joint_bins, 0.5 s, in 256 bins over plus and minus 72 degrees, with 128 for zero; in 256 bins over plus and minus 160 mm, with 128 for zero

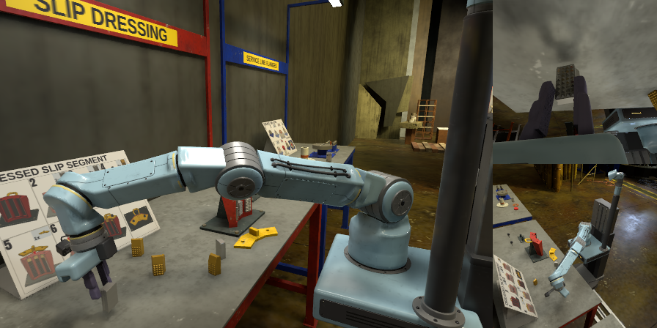R joints -48 71 -31 37 -2 110 159, 568 442 63, -23 -6 -97, 24 -97 0, 25. Torso joints 479. Base. Camera 66 818 440, 41 -88 -22, -91 -42 0

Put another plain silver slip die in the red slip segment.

127 97 132 181 117 101 80 1 128 128 128 128
